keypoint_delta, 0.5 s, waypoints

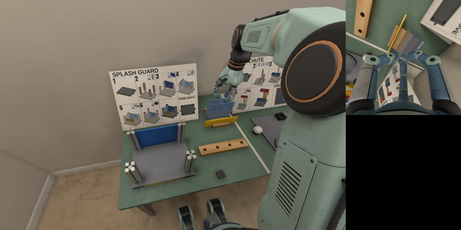R 241 398 474, 0 100 0, -20 0 98, 25, tips 0 -20 147, 17 10 146, -18 11 146. Base. Head -12 48. Camera 574, 0 74 67, 100 0 0

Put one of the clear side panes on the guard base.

R508520504502501497500501505t500500500i500500500m501500500 E501500
